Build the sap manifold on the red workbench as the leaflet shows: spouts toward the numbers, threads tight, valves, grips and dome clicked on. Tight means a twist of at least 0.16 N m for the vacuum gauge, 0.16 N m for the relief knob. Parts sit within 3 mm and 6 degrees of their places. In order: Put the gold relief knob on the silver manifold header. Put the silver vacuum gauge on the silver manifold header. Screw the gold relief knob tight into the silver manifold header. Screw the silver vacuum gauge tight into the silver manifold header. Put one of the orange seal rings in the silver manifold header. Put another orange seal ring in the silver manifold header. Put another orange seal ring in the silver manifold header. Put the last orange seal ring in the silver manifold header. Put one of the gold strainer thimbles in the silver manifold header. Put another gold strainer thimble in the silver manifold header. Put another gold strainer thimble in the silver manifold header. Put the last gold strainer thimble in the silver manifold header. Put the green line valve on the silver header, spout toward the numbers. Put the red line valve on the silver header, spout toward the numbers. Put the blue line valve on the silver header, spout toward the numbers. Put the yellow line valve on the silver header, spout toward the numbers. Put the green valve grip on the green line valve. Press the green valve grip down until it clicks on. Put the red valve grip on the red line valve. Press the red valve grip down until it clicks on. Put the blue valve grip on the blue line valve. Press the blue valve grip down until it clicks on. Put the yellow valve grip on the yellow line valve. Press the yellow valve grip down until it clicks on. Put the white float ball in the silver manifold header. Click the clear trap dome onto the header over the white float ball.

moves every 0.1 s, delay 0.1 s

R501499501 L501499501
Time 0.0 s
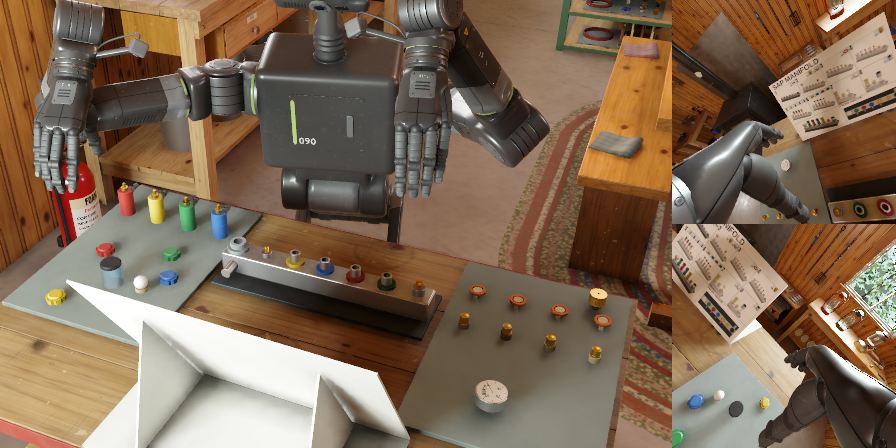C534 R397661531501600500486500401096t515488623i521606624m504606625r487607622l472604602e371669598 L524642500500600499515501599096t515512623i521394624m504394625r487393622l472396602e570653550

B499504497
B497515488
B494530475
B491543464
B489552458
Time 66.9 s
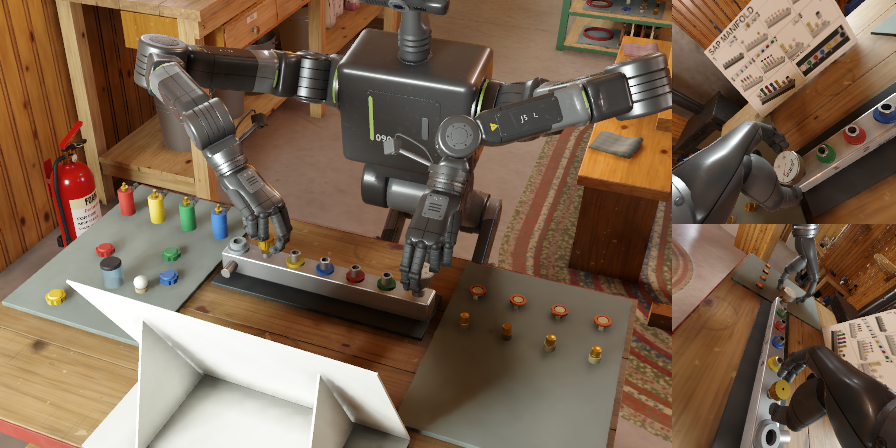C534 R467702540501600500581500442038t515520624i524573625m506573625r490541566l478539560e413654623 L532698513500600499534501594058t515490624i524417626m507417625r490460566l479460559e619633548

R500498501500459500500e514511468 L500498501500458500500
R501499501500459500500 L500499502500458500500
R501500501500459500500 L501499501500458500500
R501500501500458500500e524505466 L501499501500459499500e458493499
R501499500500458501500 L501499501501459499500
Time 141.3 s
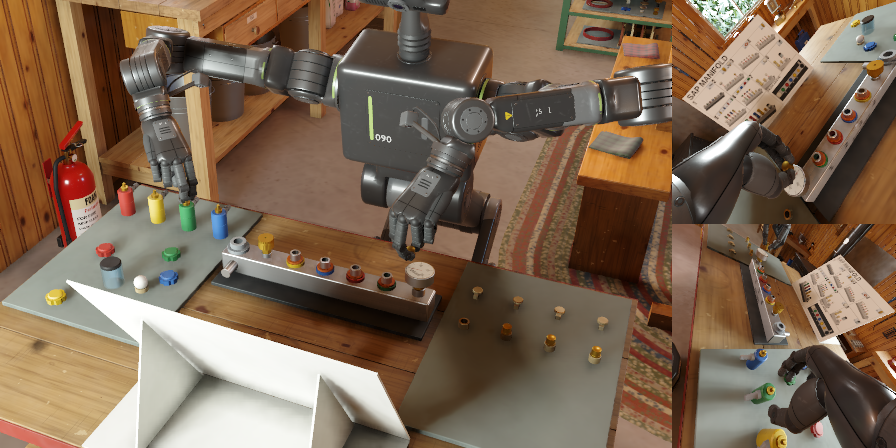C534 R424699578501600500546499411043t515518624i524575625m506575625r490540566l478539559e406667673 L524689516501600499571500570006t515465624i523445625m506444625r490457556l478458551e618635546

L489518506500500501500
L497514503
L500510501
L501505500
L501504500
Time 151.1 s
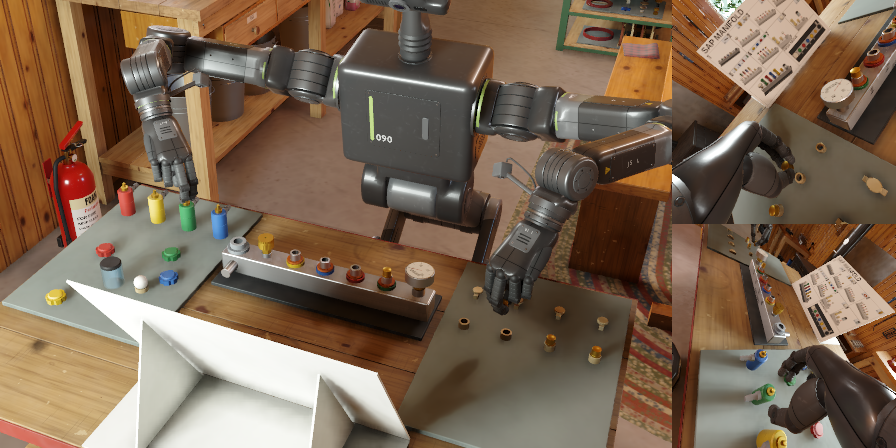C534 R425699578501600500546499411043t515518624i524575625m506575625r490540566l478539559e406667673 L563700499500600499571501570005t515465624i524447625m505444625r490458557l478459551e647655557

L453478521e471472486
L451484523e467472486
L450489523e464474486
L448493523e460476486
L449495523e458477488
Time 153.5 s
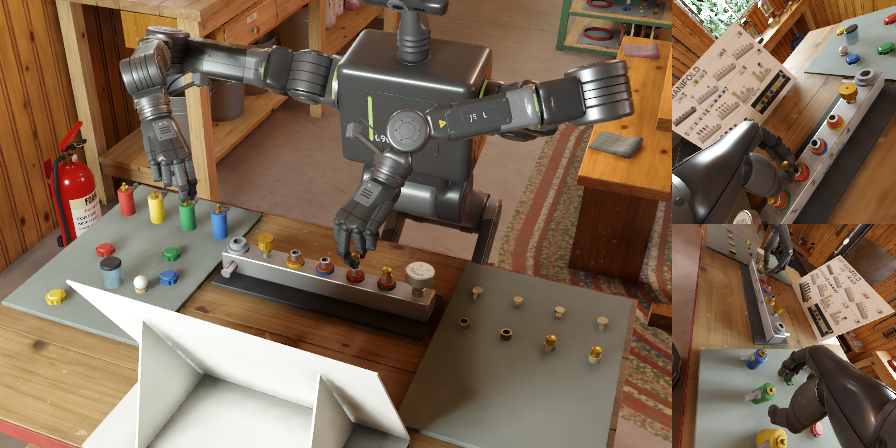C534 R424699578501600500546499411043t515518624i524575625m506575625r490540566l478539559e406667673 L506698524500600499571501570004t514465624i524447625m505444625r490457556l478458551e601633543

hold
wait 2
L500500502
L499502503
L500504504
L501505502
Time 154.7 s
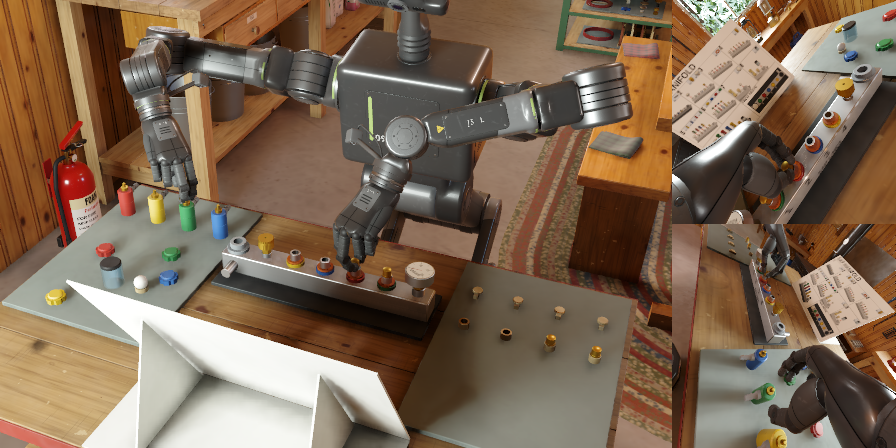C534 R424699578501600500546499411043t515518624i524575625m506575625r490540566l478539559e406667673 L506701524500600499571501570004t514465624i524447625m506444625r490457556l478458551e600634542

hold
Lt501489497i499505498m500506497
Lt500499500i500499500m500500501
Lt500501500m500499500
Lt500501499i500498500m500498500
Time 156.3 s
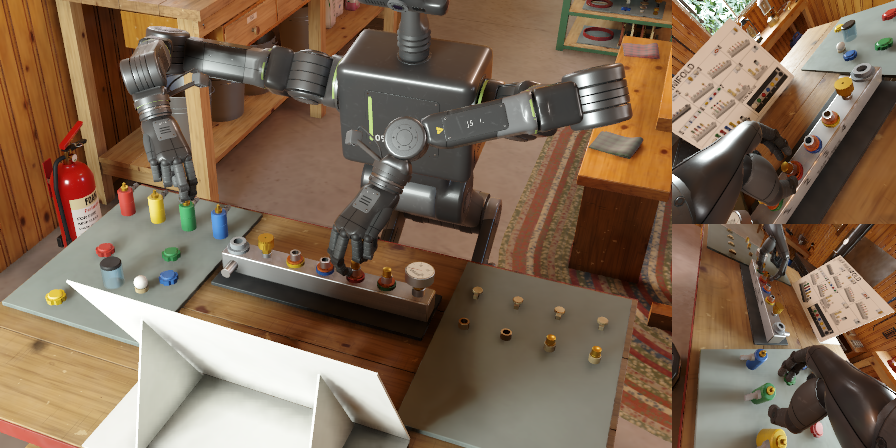C534 R424699578501600500546499411043t515518624i524575625m506575625r490540566l478539559e406667673 L506701525500600499571501570030t515476624i524431625m506431625r490460565l478461558e600634542

hold
L502493500
L502485500l500500501e502492505
L509475497
L521468492
L535472486
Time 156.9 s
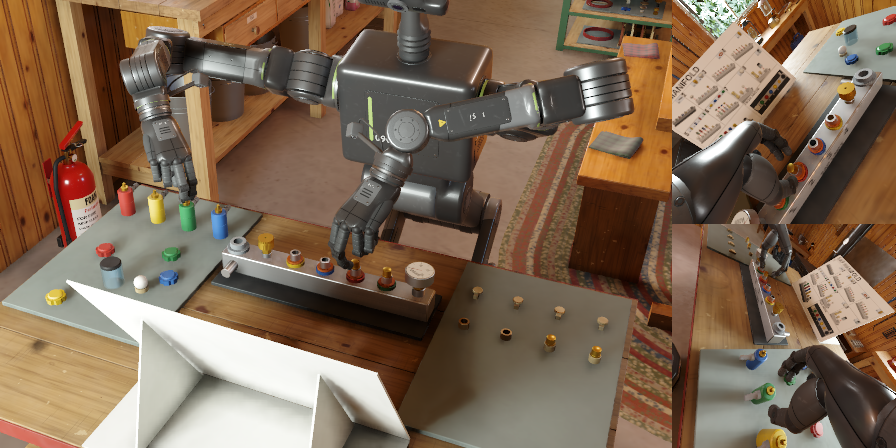C534 R424699578501600500546499411043t515518624i524575625m506575625r490540566l478539559e406667673 L508695524500600499571501570030t515476624i524431625m506431625r490460566l479461560e605632544

L546482482
L552495479e547515509
L553503477e546519510
L552508478e542521511
L553511478e541525512
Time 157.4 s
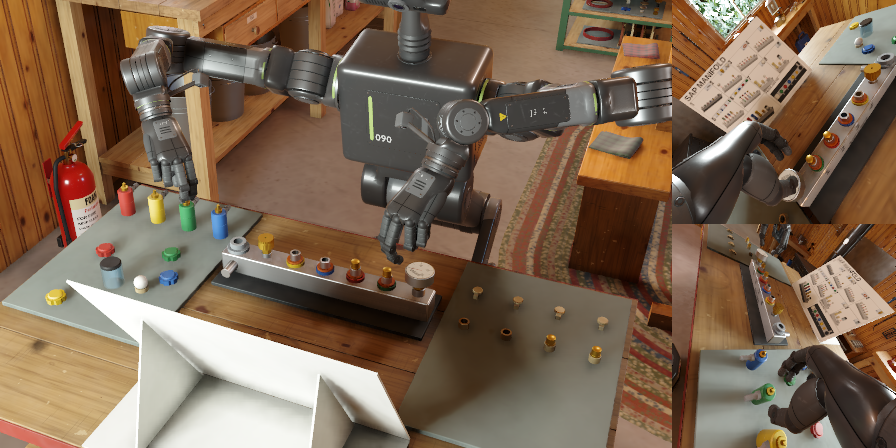C534 R425699578501600500546499411043t515518624i524575625m506575625r490540566l478539559e406667673 L528689515499600499571501570030t515476624i524431625m506431625r490460566l479461560e623637548

L553511478e538525514
L553512478e535526515
L552511478e532526516
L551511478e528524516
L551510478
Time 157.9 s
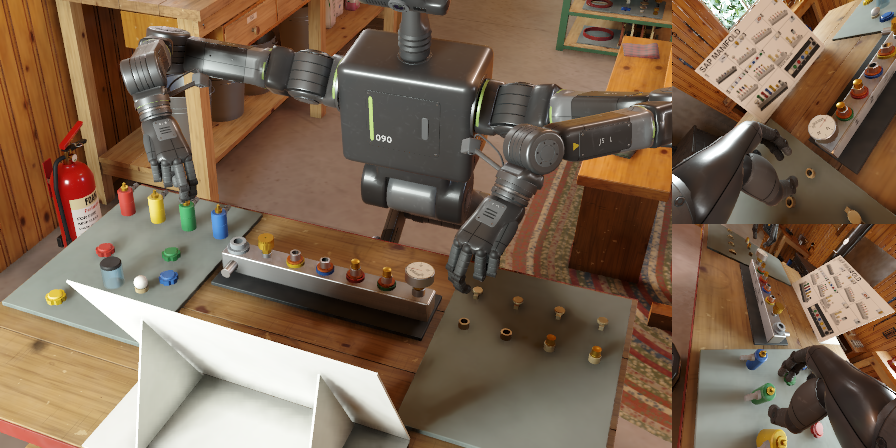C534 R425699578501600500546499411043t515518624i524575625m506575625r490540566l478539559e406667673 L554695504499600499571501570030t515476624i524431625m506431625r490460566l479461560e642650555

L552510478
L548511480
L542513482
L529515488
L517516493
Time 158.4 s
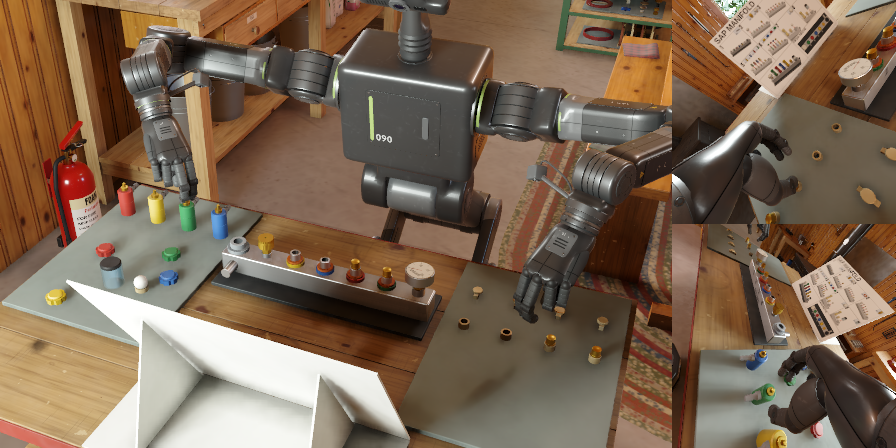C534 R425699578501600500546499411043t515518624i524575625m506575625r490540566l478539559e406667673 L578701493499600499571501570030t515476624i524431625m506431625r490460566l479461560e652661562

L507513498
L503509499
L501505500
L500503501
L500501501
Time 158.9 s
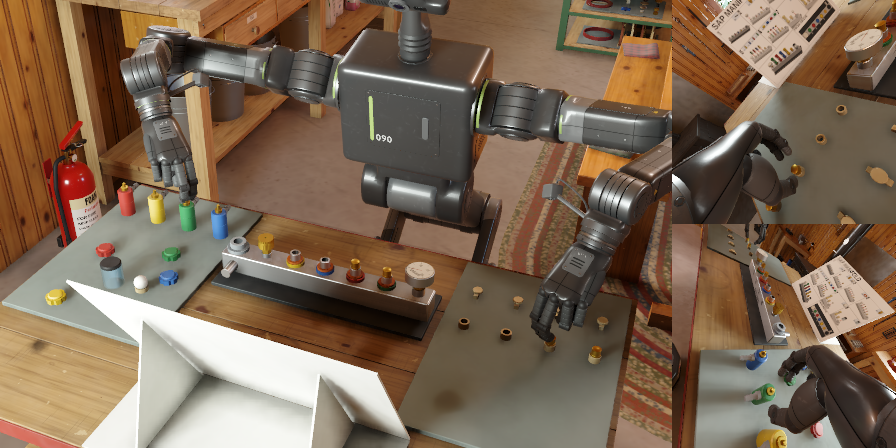C534 R425699578501600500546499411043t515518624i524575625m506575625r490540566l478539559e406667673 L583708491500600499571501570030t515476624i524431625m506431625r490460566l479461560e654664563

L500500501
hold
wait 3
L499499501
hold
L499499501
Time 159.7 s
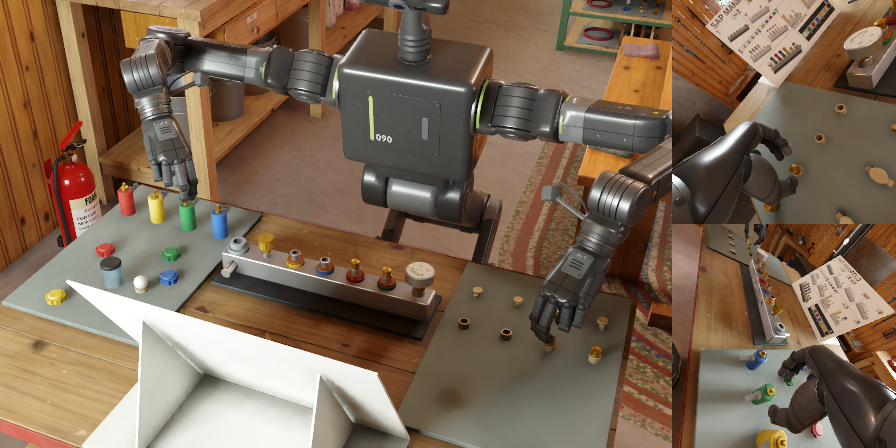C534 R425699578501600500546499411043t515518624i524575625m506575625r490540566l478539559e406667673 L583708491500600499571501570030t515476624i524431625m506431625r490460566l479461560e654664563

hold
hold
L501506500
L501513499
L502515500
L501511500e499499500
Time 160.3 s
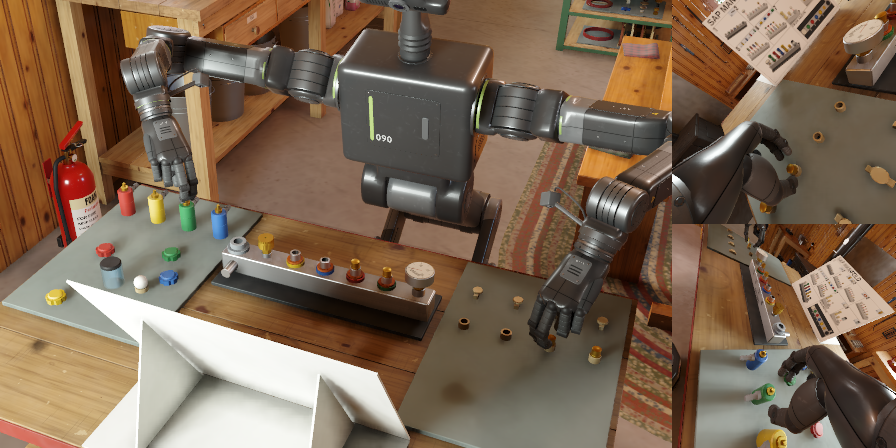C534 R425699578501600500546499411043t515518624i524575625m506575625r490540566l478539559e406667673 L583712491500600499571501570030t515476624i524431625m506431625r490460566l479461560e654665563

hold
L500501501
hold
hold
hold
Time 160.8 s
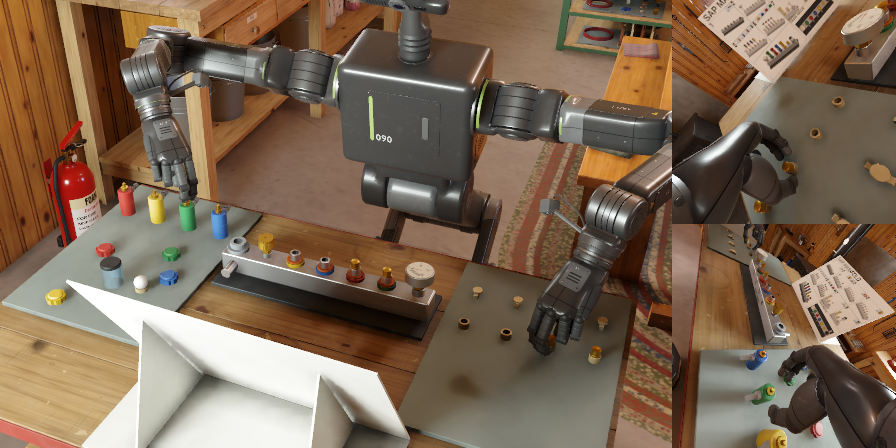C534 R425699578501600500546499411043t515518624i524575625m506575625r490540566l478539559e406667673 L583714491500600499571501570030t515476624i524431625m506431625r490460566l479461560e654665563

Lt500497500i499505500m500505500
hold
Lt500497501i500505500m500505500
Lt500497501i500505500m500505500
Lt500497500i500505500m500505500
Lt500495500i500505500m500505500
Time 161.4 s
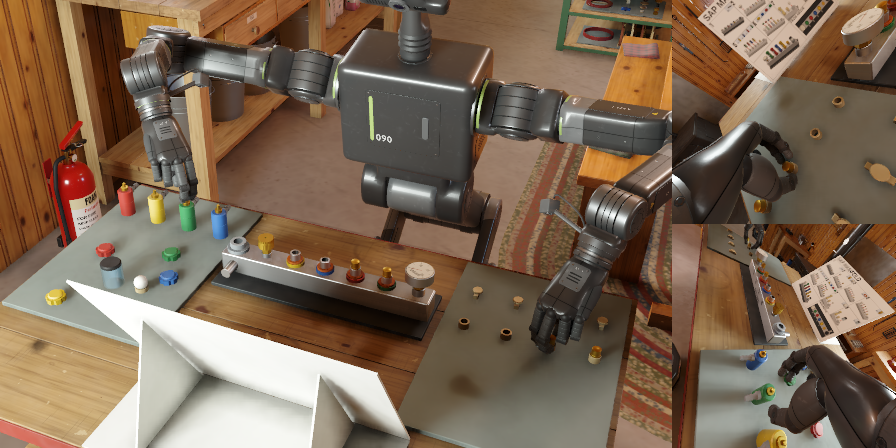C534 R425699578501600500546499411043t515518624i524575625m506575625r490540566l478539559e406667673 L583714491500600499571501570018t515471625i524439625m506439625r490460566l479461560e654665563

Lt500495500i500505500m500505500
Lt500495500i500505500m500505500
Lt500495500i500506500m500505500
Lt500496499i500502499m500502499
Lt501487496i499505498m499505497r500500498l500500498
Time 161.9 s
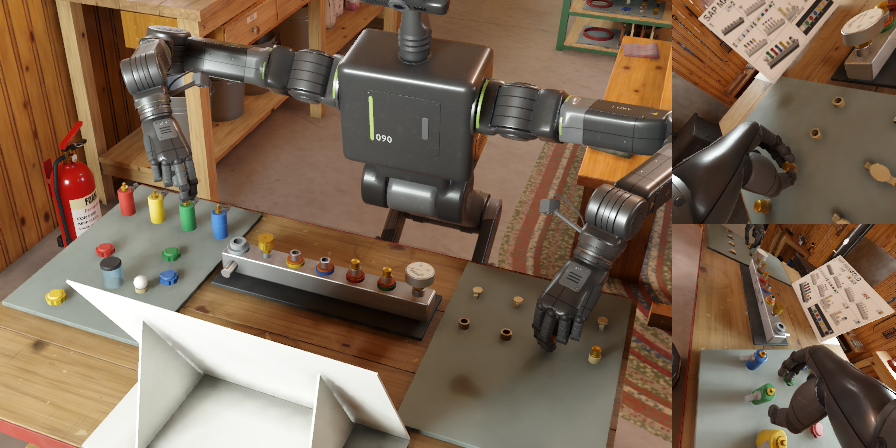C534 R425699578501600500546499411043t515518624i524575625m506575625r490540566l478539559e406667673 L583714491500600499571501570009t515468625i524444626m507444626r490460566l479461560e654665563

Lt502479492i498508496m499509495r500500497
Lt502477491i497510496m499511495l501500497
Lt502477491i497511495m499512494r500500497
L500498500r500500497l501499498
Lr500500497l500500498
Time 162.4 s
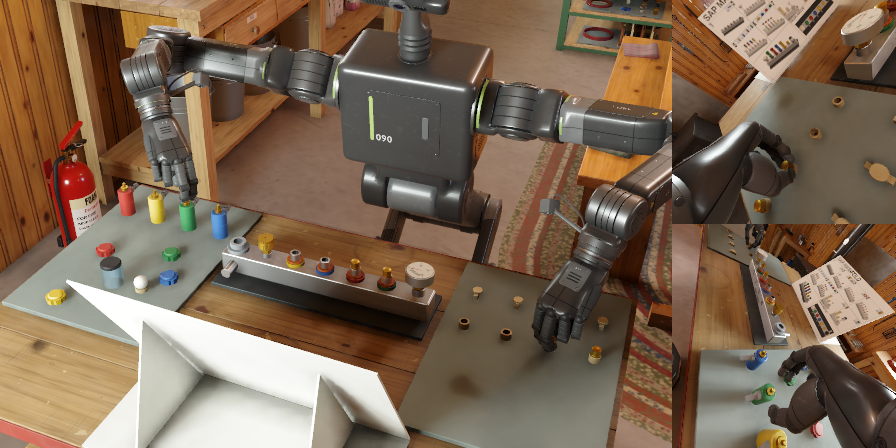C534 R425699578501600500546499411043t515518624i524575625m506575625r490540566l478539559e406667673 L583714491500600499571501570005t516465624i523445625m505444625r490460562l479461556e654665563

Lt501485495i499508498m501508497r500500497l500500498
Ll500500498
L500493500t500485495i498508497m501508496r500499497l500499498
L499483501l500499498
L494470504
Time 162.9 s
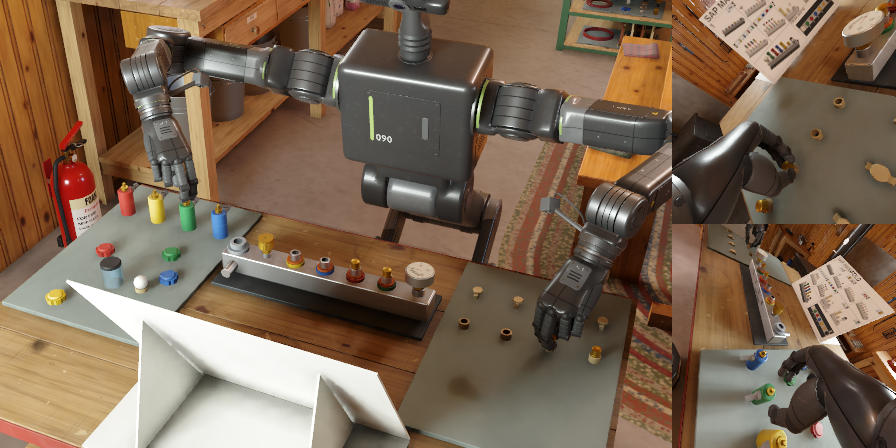C534 R425699578501600500546499411043t515518624i524575625m506575625r490540566l478539559e406667673 L583713490500600499571501570006t516465624i524445625m506444626r491459558l479460553e654664563

L486460508t500484494r499499499l500499498
L474457513
L462463518t501483494r499499499e485476489
L452472522m499509495r500499499e481473487
L448480524t501482494i498508497e477473485
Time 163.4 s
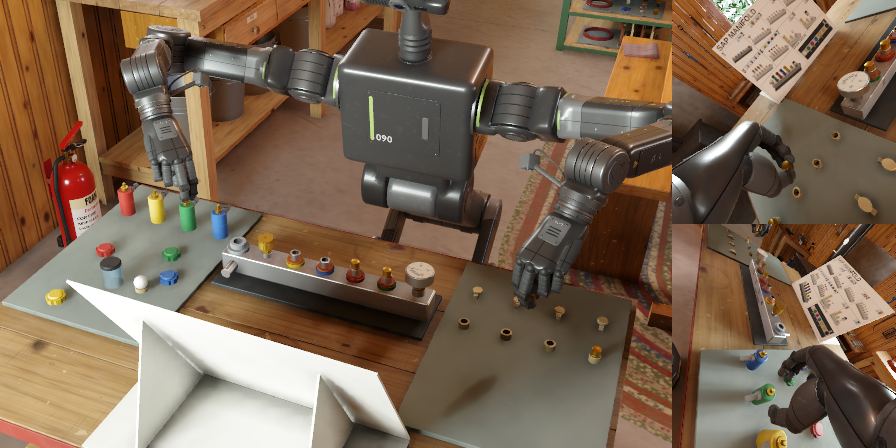C534 R425699578501600500546499411043t515518624i524575625m506575625r490540566l478539559e406667673 L571695496500600499571501570006t515465624i524445625m507444625r490458556l478458551e650658561

L446487525m499510495e475476484
L446491525t501481493e470475483
L445495525i498509496e466474483
L445497524t501481493e461475483
L444498524t501480493e458476484
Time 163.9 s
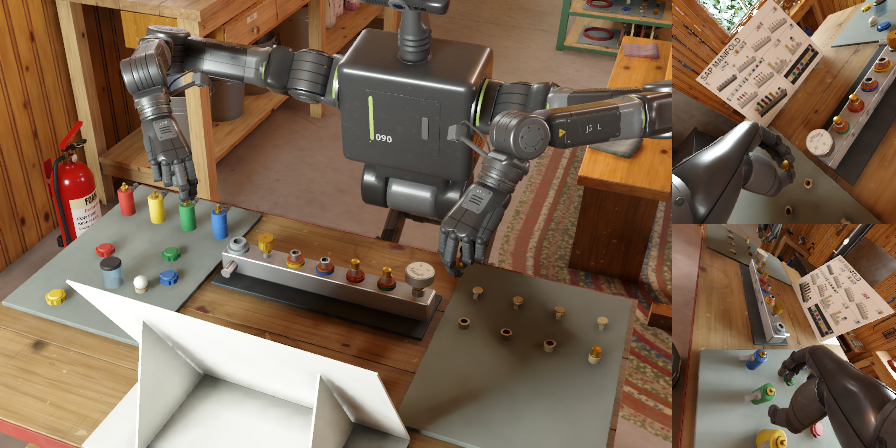C534 R425699578501600500546499411043t515518624i524575625m506575625r490540566l478539559e406667673 L541690509500600499571500570005t515465624i524445625m506444625r490457556l478458551e632642551

L445497524m500511495e455477486
L445496524e452477489
L445496524t501479492i497510496e449479491
L445496524m498512494e447482493
L445497525t501478491e446484496
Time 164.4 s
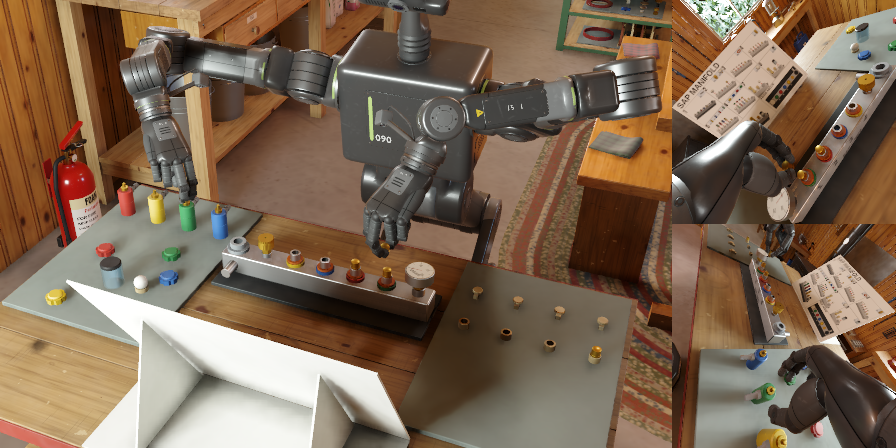C534 R424699578501600500546499411043t515518624i524575625m506575625r490540566l478539559e406667673 L515689519500600499571500570006t515465624i524445625m507444626r490457556l478458551e613633546

L450502523e449489498
L458510520e456495498
L471516514e467501497
L485518508500500501500e480504497
L497515503
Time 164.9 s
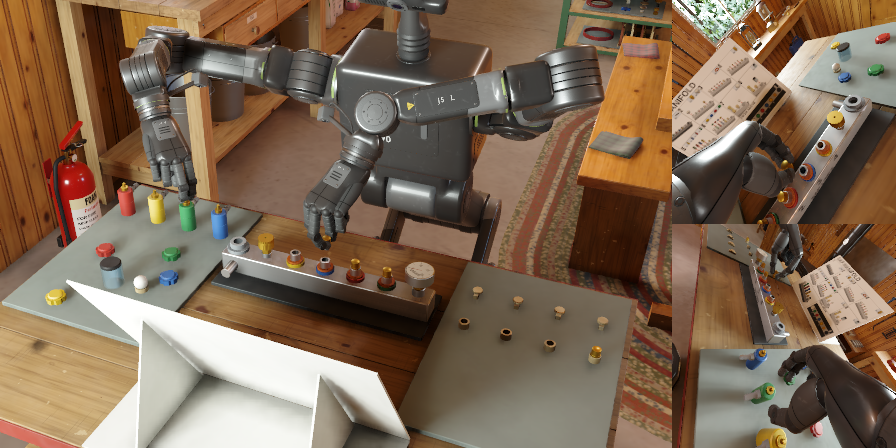C534 R424699578501600500546499411043t515518624i524575625m506575625r490540566l478539559e406667673 L493694529500600499571500570005t515464624i523445625m505444625r490457556l478458551e588629544

L501511501
L502506501
L502504501
hold
L501500500
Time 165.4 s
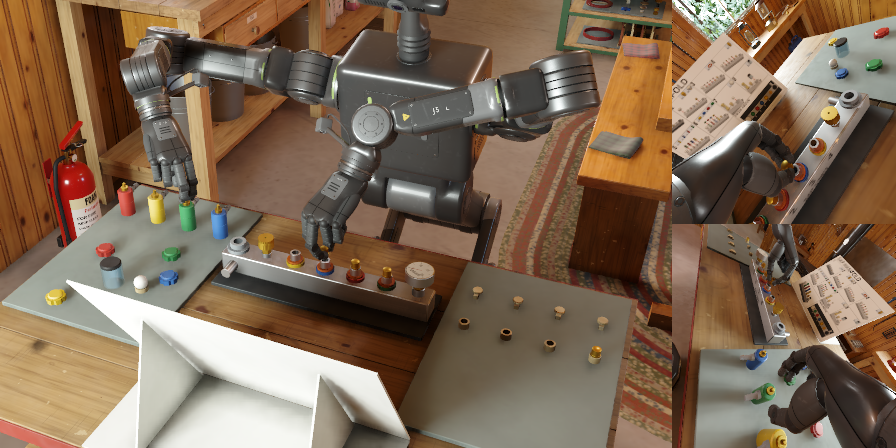C534 R424699578501600500546499411043t515518624i524575625m506575625r490540566l478539559e406667673 L493698529500600499571501570005t515464624i523445625m505444625r490457556l478458551e588630543

Lt501479492i498511496m500513493
hold
hold
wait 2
L503498500
hold
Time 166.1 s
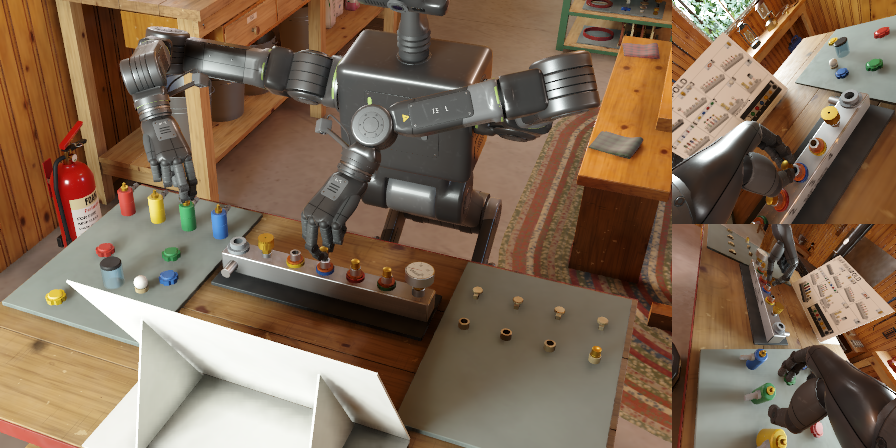C534 R424699578501600500546499411043t515518624i524575625m506575625r490540566l478539559e406667673 L493698529500600499571501570005t515464624i523445625m505444625r490457556l478458551e587630543

hold
hold
L501500501
L501501502
L501503503
L501504503
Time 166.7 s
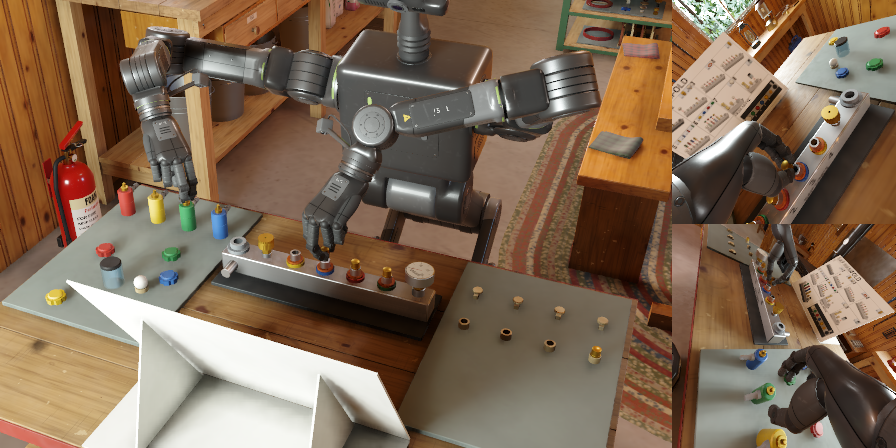C534 R424699578501600500546499411043t515518624i524575625m506575625r490540566l478539559e406667673 L494698529500600499571501570005t515464624i523445625m505444625r490457556l478458551e588630543

L501505502
L501505501
L502505501
L502504501
hold
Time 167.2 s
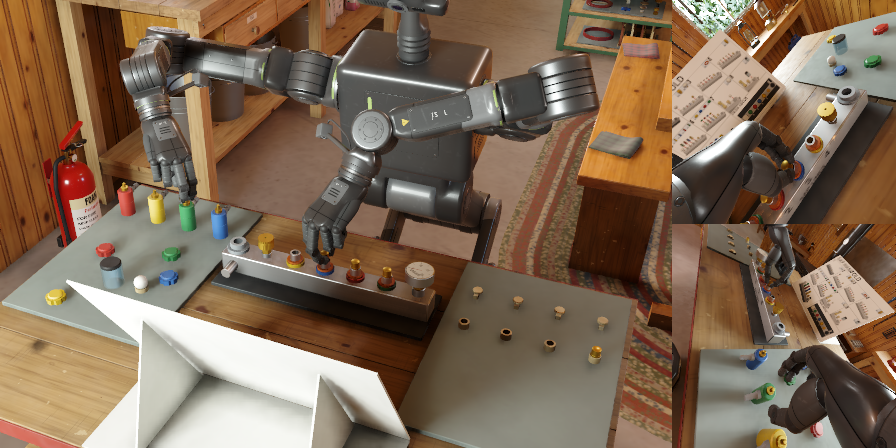C534 R424699578501600500546499411043t515518624i524575625m506575625r490540566l478539559e406667673 L493701530499600499571501570005t515464624i523445625m505444625r490457556l478458551e587631543

L501499500
Lt500479492
hold
L502499501
hold
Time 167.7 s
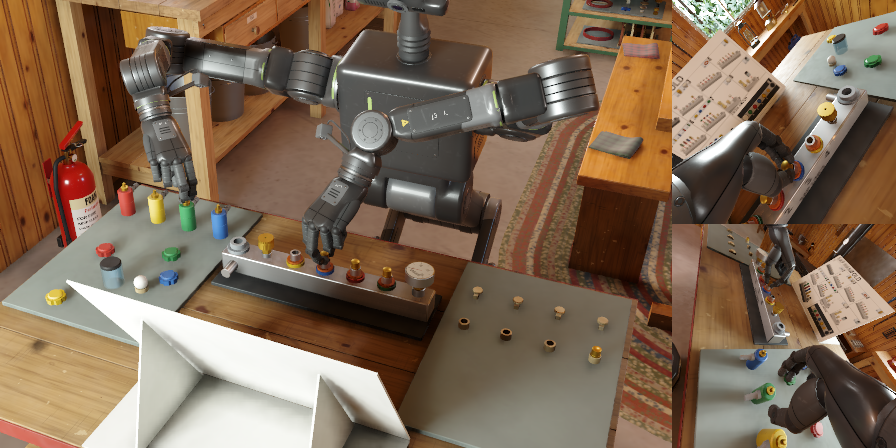C534 R424699578501600500546499411043t515518624i524575625m506575625r490540566l478539559e406667673 L493701530500600499571501570005t515465624i523445625m505445625r490457556l478458551e587631542

hold
Lt500487496i499507498m500507497
Lt500498500i500501500m500501500
Lt500501500i500499500m500499500
Lt500501500i499498500m500498500
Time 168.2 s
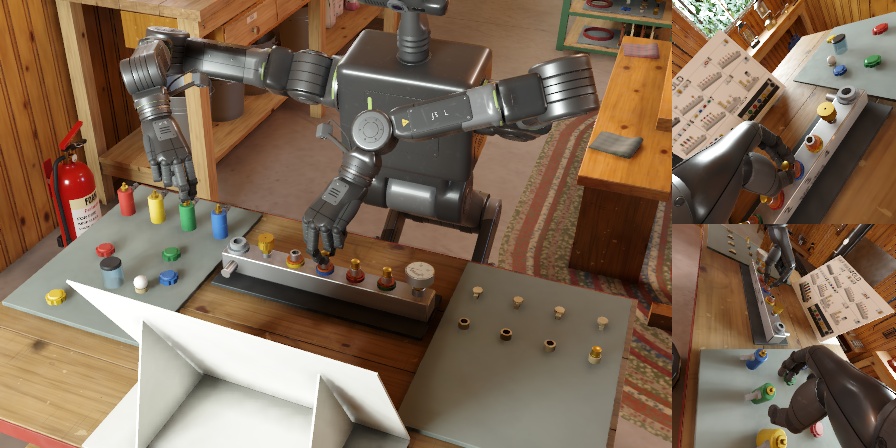C534 R424699578501600500546499411043t515518624i524575625m506575625r490540566l478539559e406667673 L493701530500600499571501570008t515467625i524445626m505444625r490457556l478458551e587631543

Lt500501500i499498500m500498500
L501499500t500502500i500497500m500497500
Lt500507499i500490499m500492500r500501502l500501502
Lt500509500i500487500m501489500r500501504l500501503
Lt500506500i500490500r500503505l501503504
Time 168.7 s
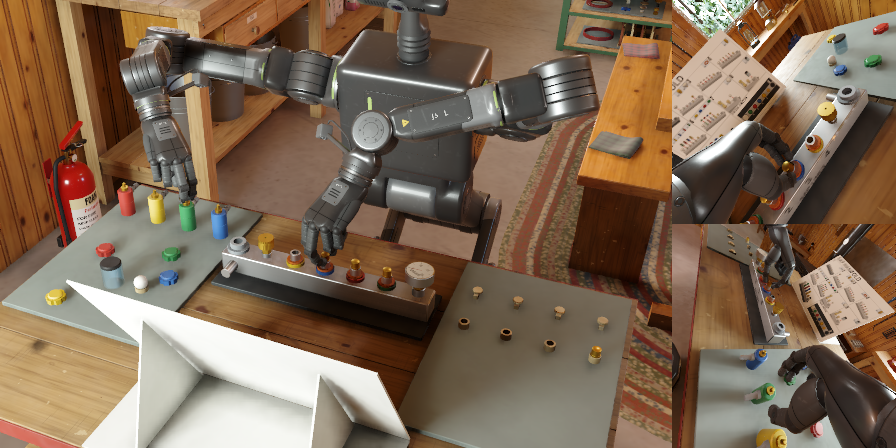C534 R424699578501600500546499411043t515518624i524575625m506575625r490540566l478539559e406667673 L493701530500600499571501570023t515473624i523435625m505435625r490458558l478459552e587631543

Li500496500r500501506l501501505
hold
Lr500499503l500500503
Lr500500502
Lr500500502l500500502
hold
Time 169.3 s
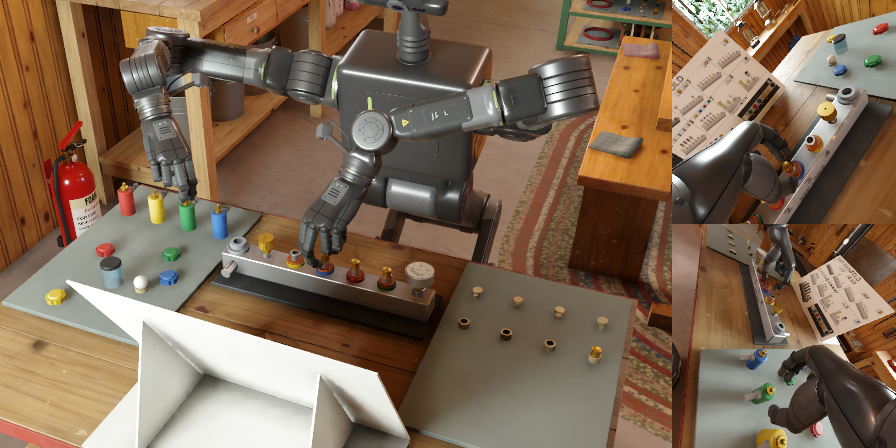C534 R424699578501600500546499411043t515518624i524575625m506575625r490540566l478539559e406667673 L493701530500600499571501570030t515476625i523431625m506430625r490460565l478461559e587631542

Lr500500501
L502495501
L503485500
L509475497
L521467491
L536468485e538496506
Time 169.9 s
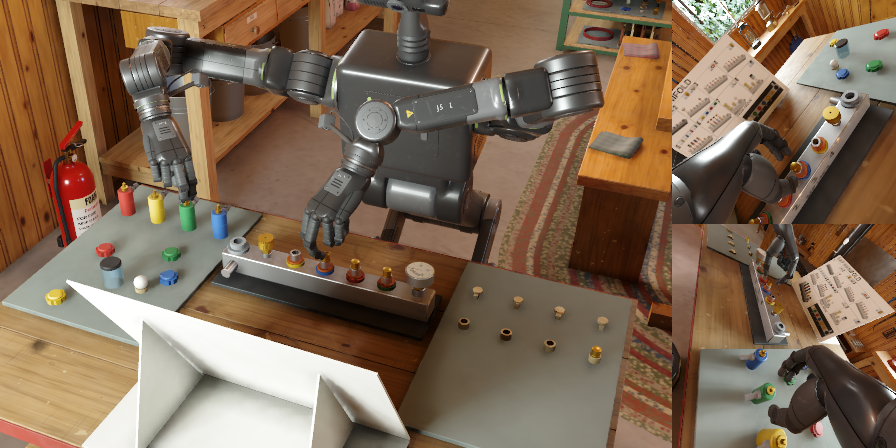C534 R424699578501600500546499411043t515518624i524575625m506575625r490540566l478539559e406667673 L497693528500600499571501570030t515476625i523431625m506430625r490460566l478461559e592629544

L548479480e547501506
L555491478
L556501477
L556506477
L556509477e548522509
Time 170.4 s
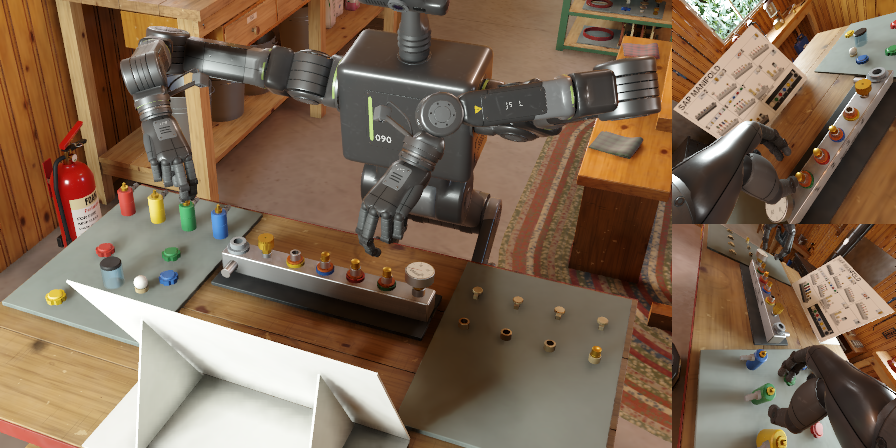C534 R425699578501600500546499411043t515518624i524575625m506575625r490540566l478539559e406667673 L520688518499600499571501570030t515476625i523431625m506430625r490460566l478461559e613633546

L557508476e547522513
L556508477
L556508476
L556508476
L556508477e533525518
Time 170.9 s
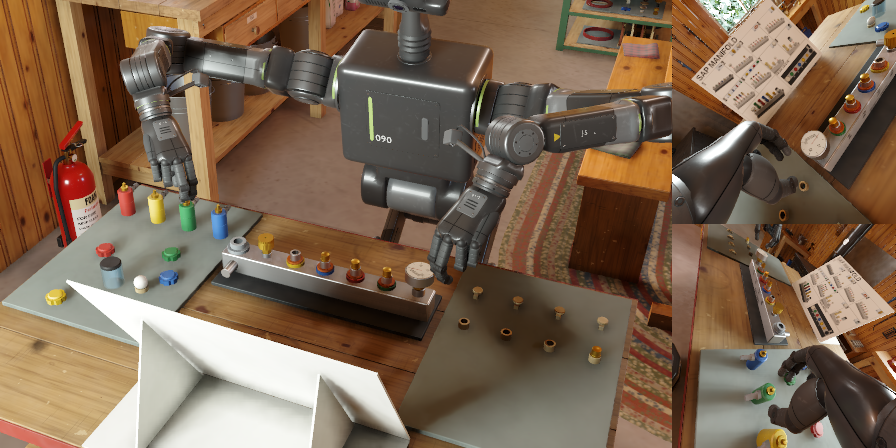C534 R425699578501600500545499411043t515518624i524575625m506575625r490540566l478539559e406667673 L547693506499600499571501570030t515476625i523431625m506430625r490460566l478461559e636646552

L555508477e528522518
L555507477e525521518
L555508477
L555507477
L555508477
